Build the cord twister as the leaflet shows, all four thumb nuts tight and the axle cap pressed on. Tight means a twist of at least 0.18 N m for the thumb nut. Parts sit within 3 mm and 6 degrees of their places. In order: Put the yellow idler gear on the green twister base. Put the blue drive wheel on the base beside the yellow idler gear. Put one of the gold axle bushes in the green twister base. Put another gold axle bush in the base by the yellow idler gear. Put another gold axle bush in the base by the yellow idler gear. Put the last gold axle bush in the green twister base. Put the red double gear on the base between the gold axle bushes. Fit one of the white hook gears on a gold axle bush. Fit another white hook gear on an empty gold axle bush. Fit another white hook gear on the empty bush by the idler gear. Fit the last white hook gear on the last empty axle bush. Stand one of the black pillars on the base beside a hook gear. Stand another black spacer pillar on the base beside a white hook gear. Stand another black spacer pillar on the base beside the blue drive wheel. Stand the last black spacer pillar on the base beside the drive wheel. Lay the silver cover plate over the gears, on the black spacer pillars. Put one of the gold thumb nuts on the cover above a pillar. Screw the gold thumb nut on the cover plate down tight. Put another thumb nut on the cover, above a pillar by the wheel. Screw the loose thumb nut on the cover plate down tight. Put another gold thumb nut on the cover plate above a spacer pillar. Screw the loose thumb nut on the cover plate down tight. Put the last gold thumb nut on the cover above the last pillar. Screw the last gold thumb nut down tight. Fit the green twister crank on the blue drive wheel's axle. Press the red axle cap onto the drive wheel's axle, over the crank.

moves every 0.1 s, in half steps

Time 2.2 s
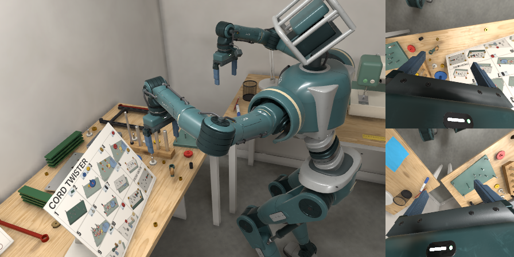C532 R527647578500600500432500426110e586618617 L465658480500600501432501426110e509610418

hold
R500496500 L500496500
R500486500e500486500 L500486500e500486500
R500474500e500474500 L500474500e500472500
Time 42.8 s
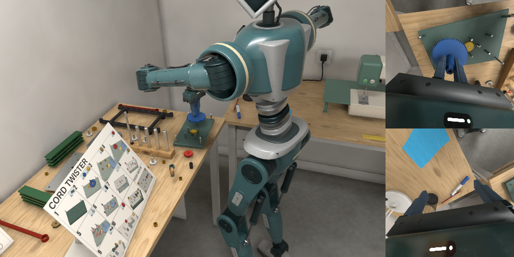C532 R569679622500600500432500426110e641599626 L491691583500600501435501424019e453615522

L500504500
L500506500
L500506500
L500504500
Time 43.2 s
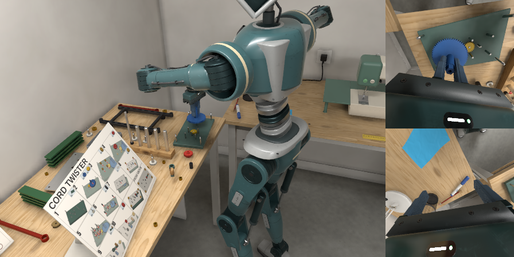C532 R569679622500600500432500426110e641599626 L491692583500600501435501424019e453616522

L500504500
L500506500
hold
L500504500
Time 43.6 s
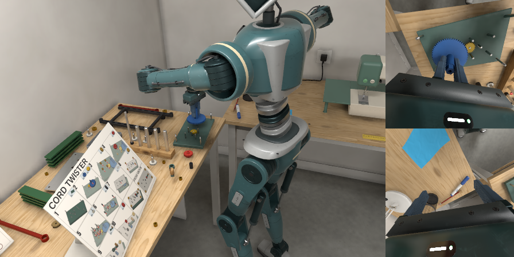C532 R569679622500600500432500426110e641599626 L491693583500600501435501424019e453616522

L500506500
L500506500
L500504500
L499504499
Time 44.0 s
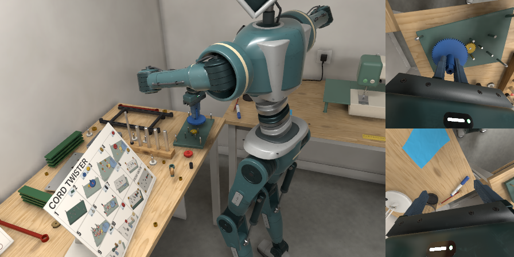C532 R569679622500600500432500426110e641599626 L491694583500600501435501424019e453617522

L499504499
L499506501
L500506500
L500504500
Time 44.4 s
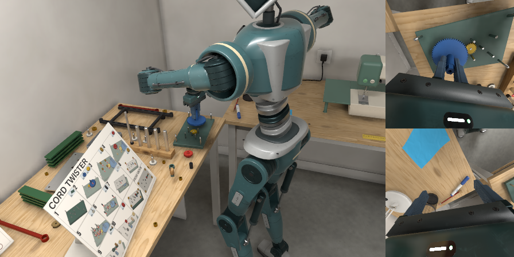C532 R569679622500600500432500426110e641599626 L491695583500600501435501424019e454618522

L500504500
L499506499
L499506499
L500504500
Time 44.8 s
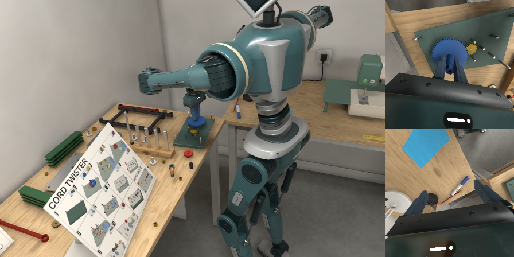C532 R569679622500600500432500426110e641599626 L491696583500600501435501424019e454618522

L500504500
L500504500
L500506500
L500506500
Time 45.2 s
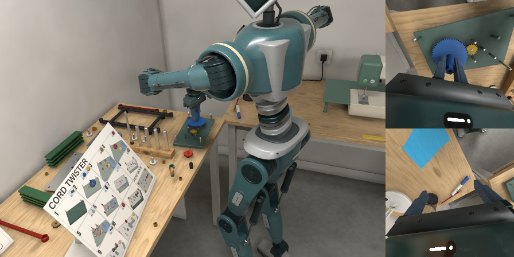C532 R569679622500600500432500426110e641599626 L491698583500600501435501424019e454619522

L500504500
L500504500
L499504501
L499504501
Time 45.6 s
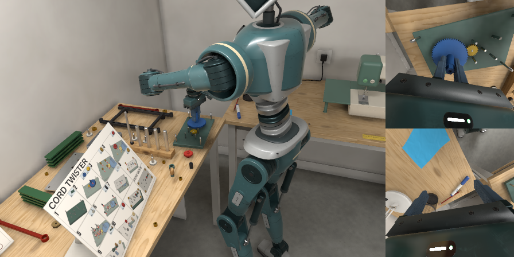C532 R569679622500600500432500426110e641599626 L491699583500600501435501424019e454620522

L500504500
L499506499
L500506500
L500504500
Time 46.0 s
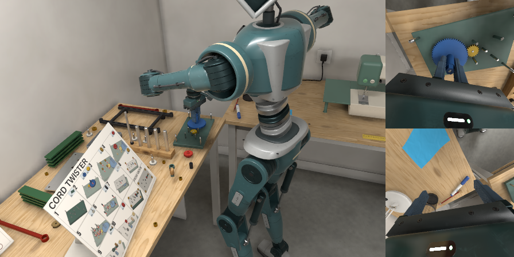C532 R569679622500600500432500426110e641599626 L491700583500600501435501424019e455620522

L500504500
L500504500
L500504500
L500506500
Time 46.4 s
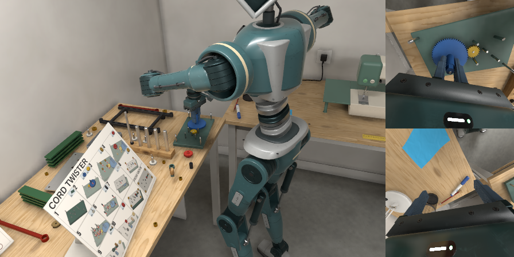C532 R569679622500600500432500426110e641599626 L491701583500600501435501424019e455621522

L500506500
L500504500
L500504500
L500506500
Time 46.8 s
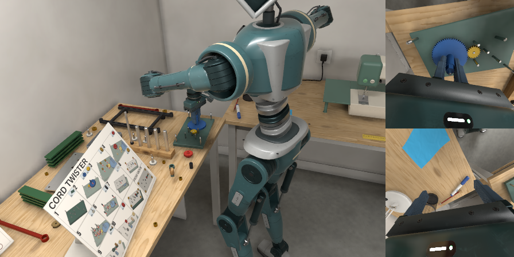C532 R569679622500600500432500426110e641599626 L491702583500600501435501424019e455621522

L500506500
hold
hold
L500504500
hold
hold
L501504499
hold
L499504499
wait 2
L497504500
L497504503
hold
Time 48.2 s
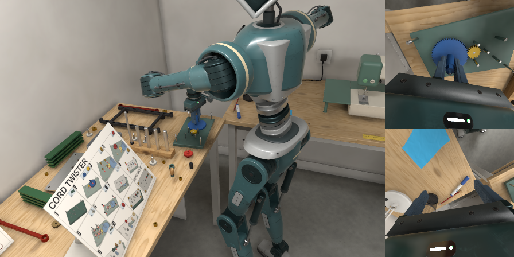C532 R569679621500600500432500426110e641599626 L491702583500600501435501424019e455622522

L500504503
hold
L501504504
hold
L504504502
hold
L503504500
L504502499
L503504497
L502504496
hold
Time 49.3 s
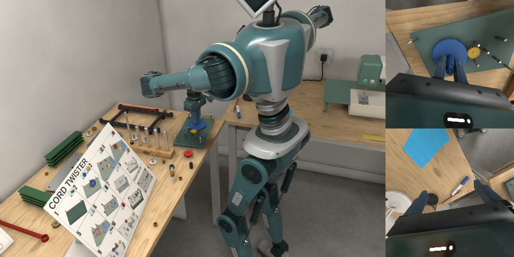C532 R569679622500600500432500426110e641599626 L491702583500600501435501424019e455622522

L500504494
L497504494
hold
L496506496
L493506495
L493506498
hold
L492506500
hold
L491504502
L493504504
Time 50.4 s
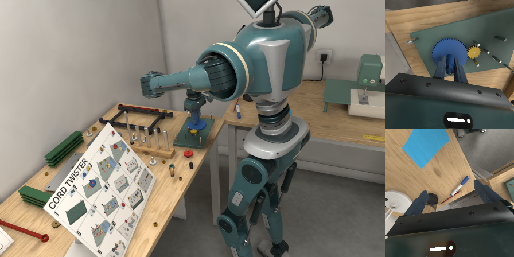C532 R569679621500600500432500426110e641599626 L491702583500600501435501424019e455622522

hold
L494504505
L496504504
L499504501
L500504500
L501504499
L500504497
L502504496
hold
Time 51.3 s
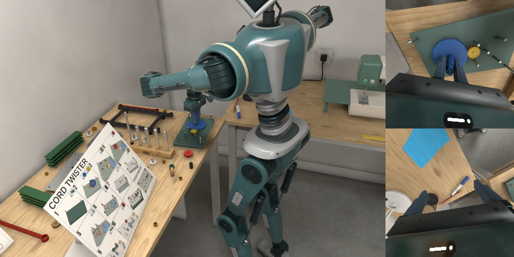C532 R569679622500600500432500426110e641599626 L491702583500600501435501424019e455622522

L500504497
hold
L504504496
L503506494
L505506493
L505504490
L506506489
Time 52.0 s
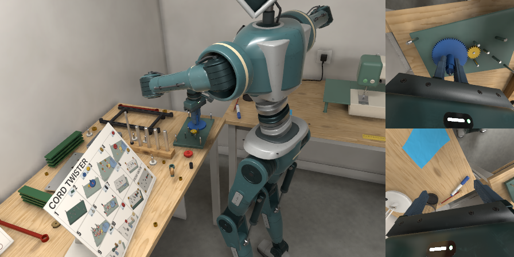C532 R569679622500600500432500426110e641599626 L491702583500600502435501424019e455622521

L503506489
L502506493
L502508496
L500506497499500499500
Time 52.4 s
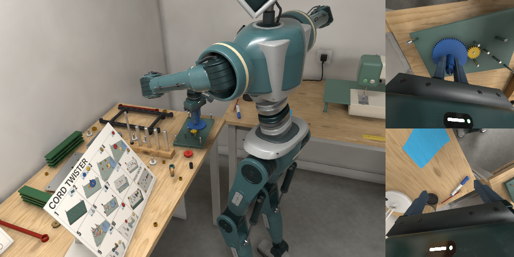C532 R569679621500600500432500426110e641599626 L491702583500600502435501424019e455622521

L500504497
L500502500
L500500500499498499500
L499502501
hold
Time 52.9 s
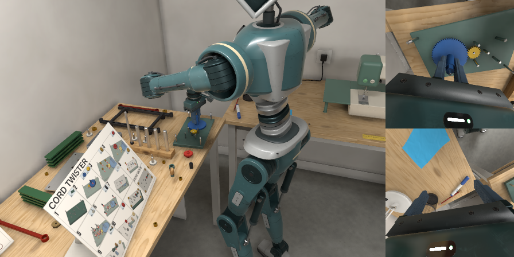C532 R569679621500600500432500426110e641599626 L491702583500600501436501423019e455622522

L499504499
hold
L497504497
L494504497
hold
L493506498
L490506498
L490504501
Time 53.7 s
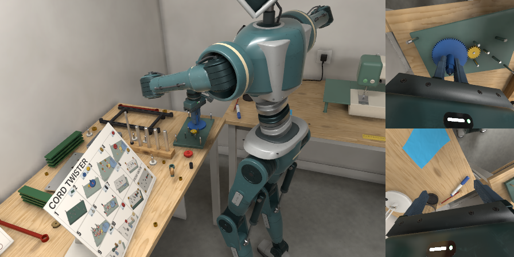C532 R569679621500600500432500426110e641599626 L491702583500600501436501423019e455622521

hold
L490506501
hold
L494504500499500501500
L496504498
L499504499
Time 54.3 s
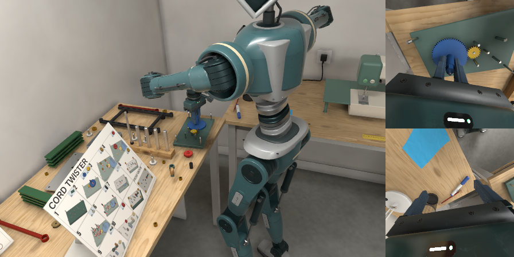C532 R569679621500600500432500426110e641599626 L491702583500600501436501423019e455622521

L500504497
hold
L501506499
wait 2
L503504497
hold
L501504499500504500500
hold
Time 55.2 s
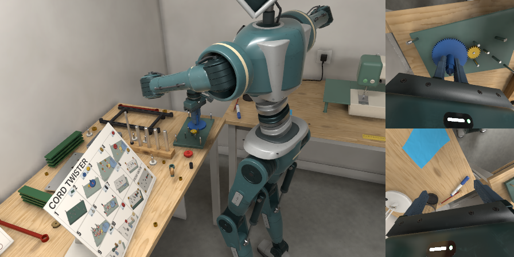C532 R569679621500600500432500426110e641599626 L491702583500600501435501424019e455622522

L501504499500498500500
L503506497500494500500
L501506499
L500504497499502499500
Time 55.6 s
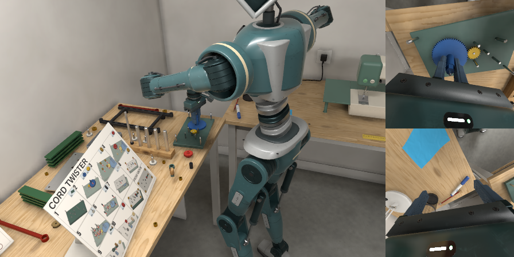C532 R569679621500600500432500426110e641599626 L491702583500600501437501423019e455622521

L503504497499506499500
hold
L502506496500500500500
L500506497500494500500
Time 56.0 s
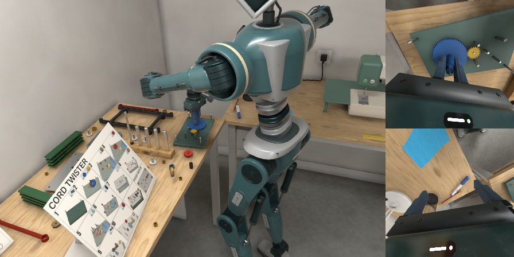C532 R569679622500600500432500426110e641599626 L491702583500600501436501423019e455622521

L500504497
L502504496500500500500
L500506497499506499500
hold
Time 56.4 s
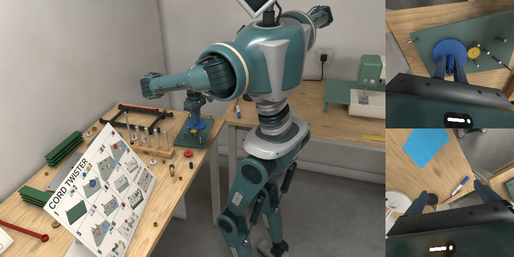C532 R569679621500600500432500426110e641599626 L491702583500600501435501424019e455623521

hold
L500504497500496500500
L499504499500494500500
L500506500499498501500
